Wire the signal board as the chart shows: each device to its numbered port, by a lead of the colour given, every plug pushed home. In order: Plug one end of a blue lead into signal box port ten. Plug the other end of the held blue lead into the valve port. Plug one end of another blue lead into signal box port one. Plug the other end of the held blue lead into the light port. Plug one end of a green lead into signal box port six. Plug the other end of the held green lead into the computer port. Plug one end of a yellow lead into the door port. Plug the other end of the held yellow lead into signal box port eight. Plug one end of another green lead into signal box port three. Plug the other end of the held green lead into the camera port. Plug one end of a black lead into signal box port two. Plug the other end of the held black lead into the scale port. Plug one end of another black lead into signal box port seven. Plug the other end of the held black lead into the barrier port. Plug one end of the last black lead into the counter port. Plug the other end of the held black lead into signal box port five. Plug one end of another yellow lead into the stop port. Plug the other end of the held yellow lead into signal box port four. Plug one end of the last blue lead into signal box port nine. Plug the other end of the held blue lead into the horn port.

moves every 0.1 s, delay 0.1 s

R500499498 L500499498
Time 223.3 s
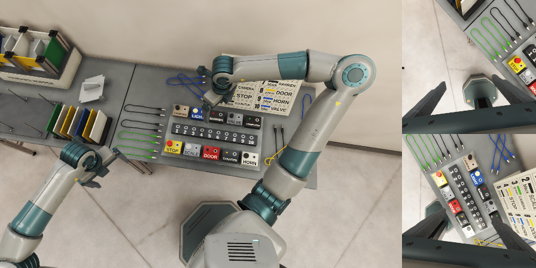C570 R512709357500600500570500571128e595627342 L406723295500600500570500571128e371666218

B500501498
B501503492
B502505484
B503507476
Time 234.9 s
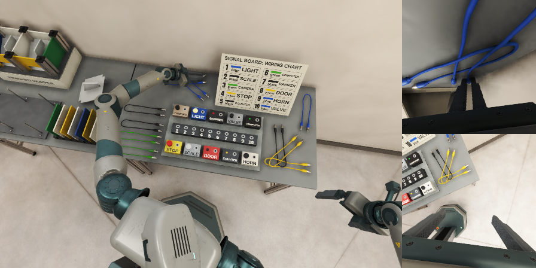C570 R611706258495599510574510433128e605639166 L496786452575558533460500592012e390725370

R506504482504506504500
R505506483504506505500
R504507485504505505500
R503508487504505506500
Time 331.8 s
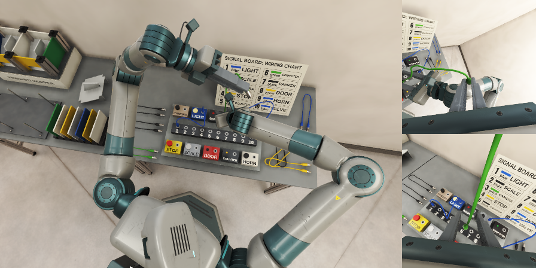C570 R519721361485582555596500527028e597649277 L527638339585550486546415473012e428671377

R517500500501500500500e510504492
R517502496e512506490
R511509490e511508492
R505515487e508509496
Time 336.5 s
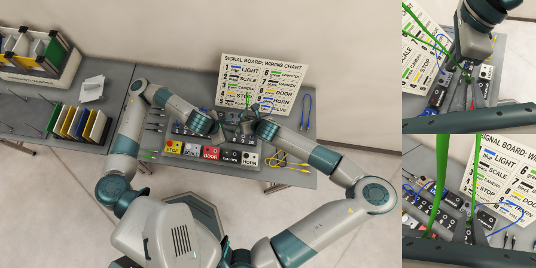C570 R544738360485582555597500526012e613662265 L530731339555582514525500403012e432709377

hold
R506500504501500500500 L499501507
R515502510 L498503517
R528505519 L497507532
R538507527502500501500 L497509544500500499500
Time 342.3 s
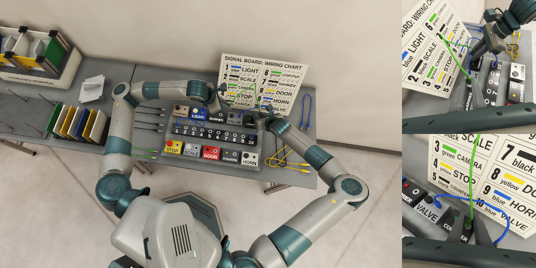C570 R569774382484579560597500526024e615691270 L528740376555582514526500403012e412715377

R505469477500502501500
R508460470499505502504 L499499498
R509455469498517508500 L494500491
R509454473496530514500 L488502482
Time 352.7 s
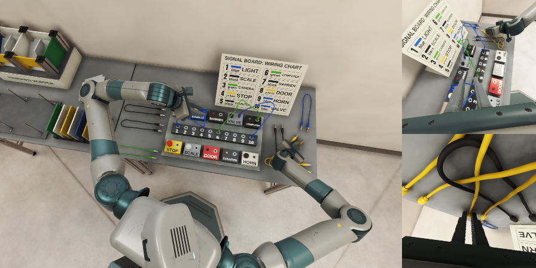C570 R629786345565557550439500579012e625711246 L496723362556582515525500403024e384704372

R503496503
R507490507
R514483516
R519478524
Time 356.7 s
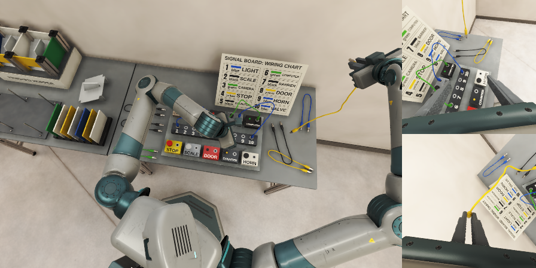C570 R625655374515571569418548468012e611642250 L538727334556582514524500403099e441703377

R496480498
hold
hold
hold
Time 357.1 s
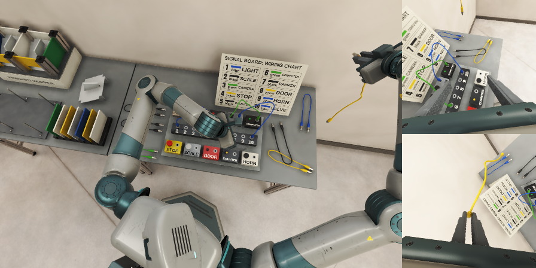C570 R624649374513571569421549464012e608639252 L538727334556582513524500403099e441703377

hold
hold
hold
hold
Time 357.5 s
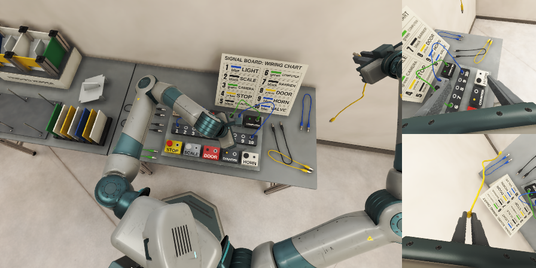C570 R624649374513571569421549464012e608639252 L538727334556582513524500403099e441703377

L498499500
hold
hold
hold
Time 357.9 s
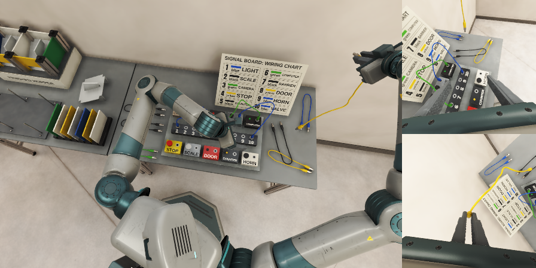C570 R624649374514571569421549464012e608639252 L538727334556582514524500403099e441703377

R498498499
hold
hold
hold
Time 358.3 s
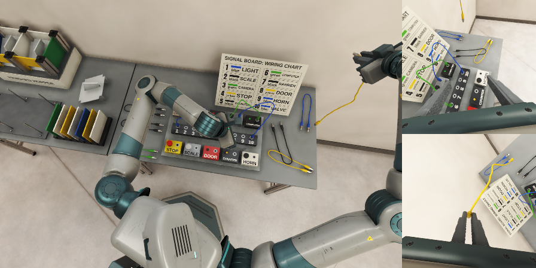C570 R624649374514571569421549464012e608639252 L538727334556582513524500403099e441703377

R498499499
hold
hold
R498499499
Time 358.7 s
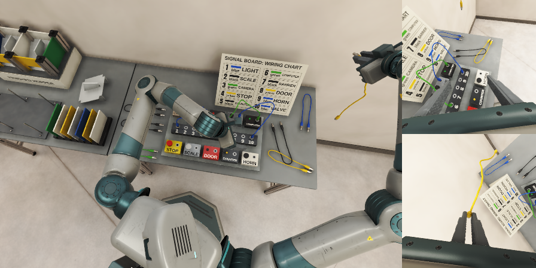C570 R624649374514571569421549464012e608639252 L538727334556582513524500403099e441703377

hold
hold
hold
hold
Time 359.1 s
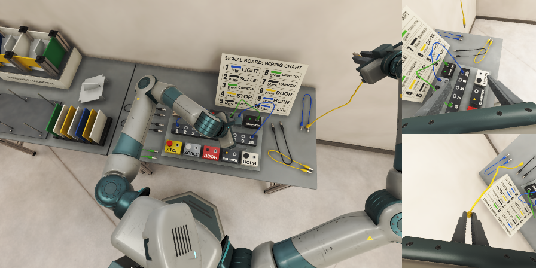C570 R624649374514571569421549464012e608639252 L538727334556582513524500403099e441703377

hold
hold
hold
hold
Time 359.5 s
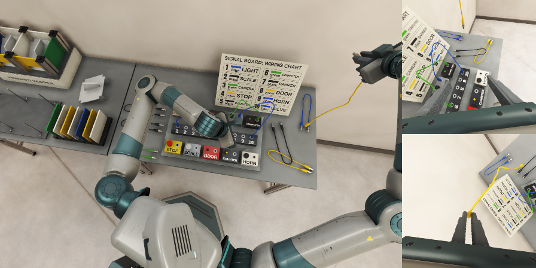C570 R624649374514571569421549464012e608639252 L538727334556582513524500403099e441703377

hold
hold
hold
hold
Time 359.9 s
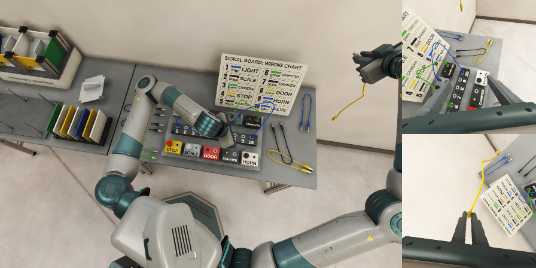C570 R624649374514571569421549464012e608639252 L538727334556582513524500403099e441703377

hold
hold
hold
hold
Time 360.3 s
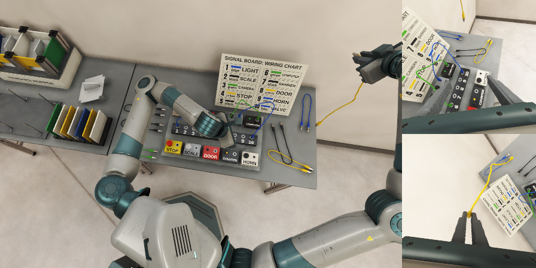C570 R624649374514571569421549464012e608639252 L538727334556582513524500403099e441703377

hold
hold
hold
hold
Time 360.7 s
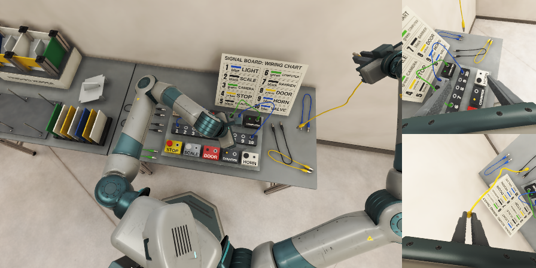C570 R624649374514571569421549464012e608639252 L538727334556582513524500403099e441703377

hold
hold
hold
hold
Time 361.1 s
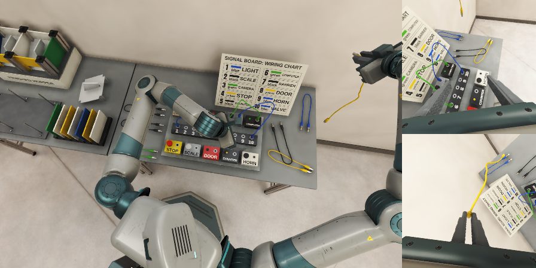C570 R624649374514571569421549464012e608639252 L538727334556582513524500403099e441703377

hold
hold
hold
hold
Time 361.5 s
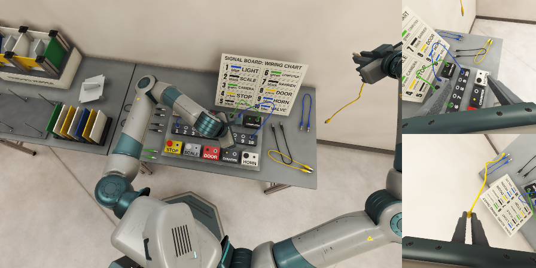C570 R624649374514571569421549464012e608639252 L538727334556582513524500403099e441703377

hold
hold
hold
hold
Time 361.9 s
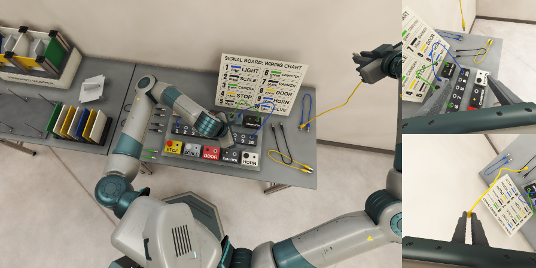C570 R624649374514571569421549464012e608639252 L538727334556582513524500403099e441703377

hold
hold
hold
hold
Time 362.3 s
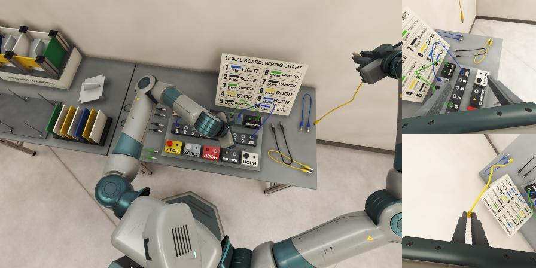C570 R624649374514571569421549464012e608639252 L538727334556582513524500403099e441703377

hold
hold
hold
hold
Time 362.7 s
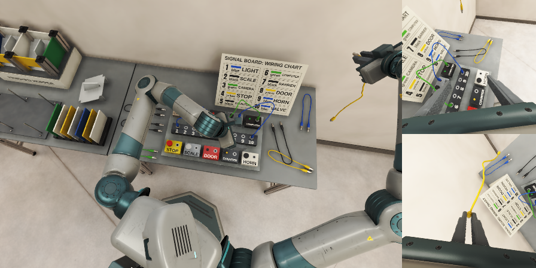C570 R624649374514571569421549464012e608639252 L538727334556582513524500403099e441703377

hold
hold
hold
hold
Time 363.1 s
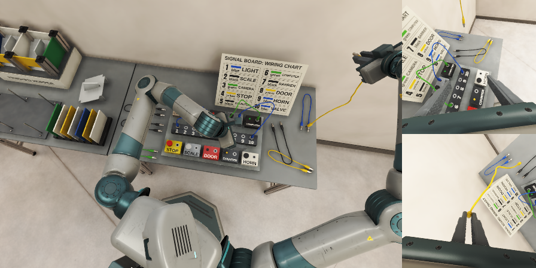C570 R624649374514571569421549464012e608639252 L538727334556582513524500403099e441703377

hold
hold
hold
hold
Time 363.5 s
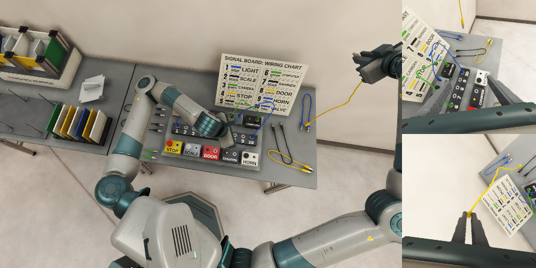C570 R624649374514571569421549464012e608639252 L538727334556582513524500403099e441703377

hold
hold
hold
hold
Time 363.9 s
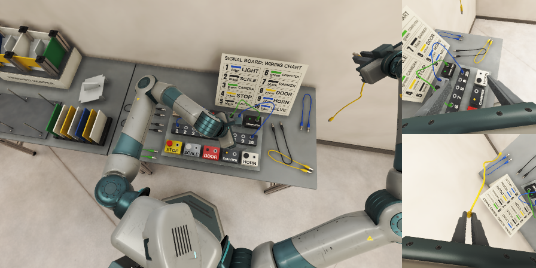C570 R624649374514571569421549464012e608639252 L538727334556582513524500403099e441703377

hold
hold
hold
hold
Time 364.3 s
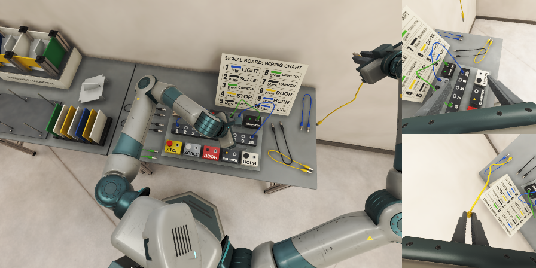C570 R624649374514571569421549464012e608639252 L538727334556582513524500403099e441703377

hold
hold
hold
hold
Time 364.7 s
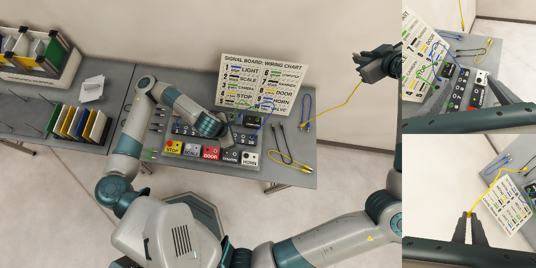C570 R624649374514571569421549464012e608639252 L538727334556582513524500403099e441703377

hold
hold
hold
hold
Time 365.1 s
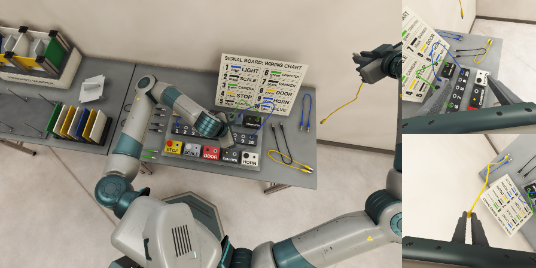C570 R624649374514571569421549464012e608639252 L538727334556582513524500403099e441703377

hold
hold
hold
hold
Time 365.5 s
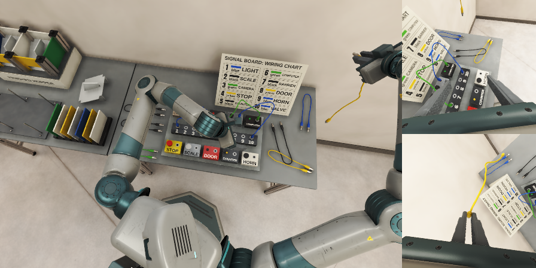C570 R624649374514571569421549464012e608639252 L538727334556582513524500403099e441703377

hold
hold
hold
hold
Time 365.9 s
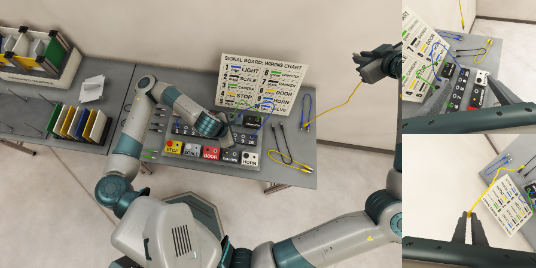C570 R624649374514571569421549464012e608639252 L538727334556582513524500403099e441703377

hold
hold
hold
hold
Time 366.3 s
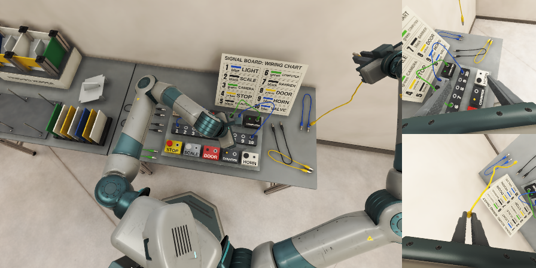C570 R624649374514571569421549464012e608639252 L538727334556582513524500403099e441703377

hold
hold
hold
hold
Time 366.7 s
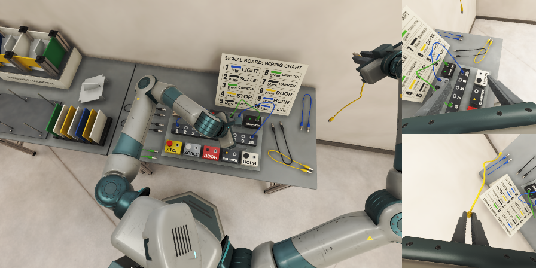C570 R624649374514571569421549464012e608639252 L538727334556582513524500403099e441703377

hold
hold
hold
hold
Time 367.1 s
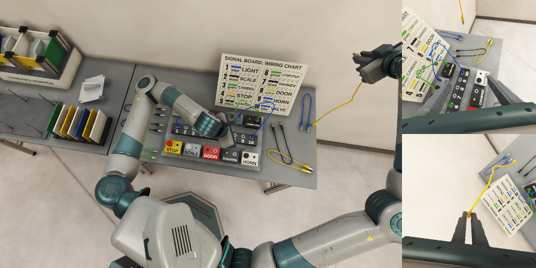C570 R624649374514571569421549464012e608639252 L538727334556582513524500403099e441703377

hold
hold
hold
hold
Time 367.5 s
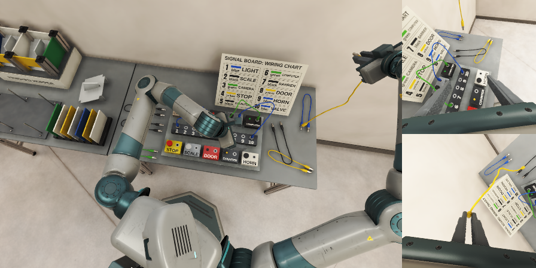C570 R624649374514571569421549464012e608639252 L538727334556582513524500403099e441703377

hold
hold
hold
hold
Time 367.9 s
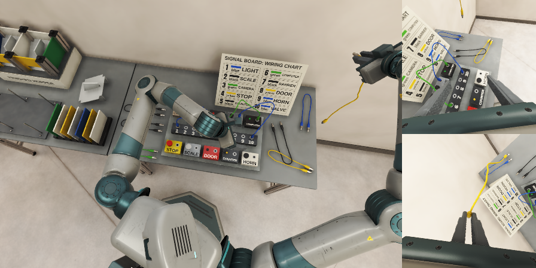C570 R624649374514571569421549464012e608639252 L538727334556582513524500403099e441703377

hold
hold
hold
hold
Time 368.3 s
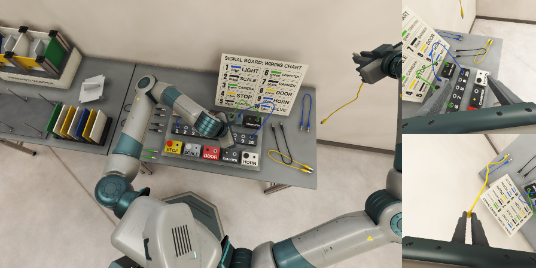C570 R624649374514571569421549464012e608639252 L538727334556582513524500403099e441703377

hold
hold
hold
hold
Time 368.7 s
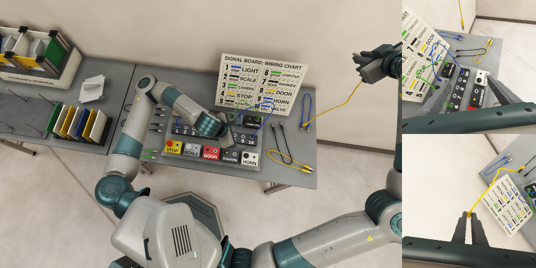C570 R624649374514571569421549464012e608639252 L538727334556582513524500403099e441703377

hold
hold
hold
hold
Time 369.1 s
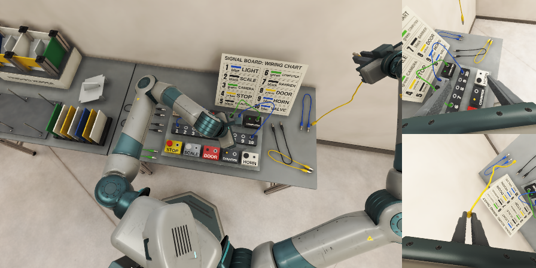C570 R624649374514571569421549464012e608639252 L538727334556582513524500403099e441703377

hold
hold
hold
hold
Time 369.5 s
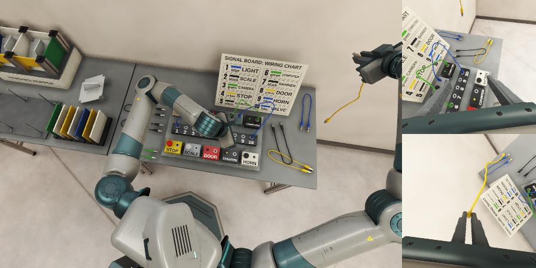C570 R624649374514571569421549464012e608639252 L538727334556582513524500403099e441703377

hold
hold
hold
hold
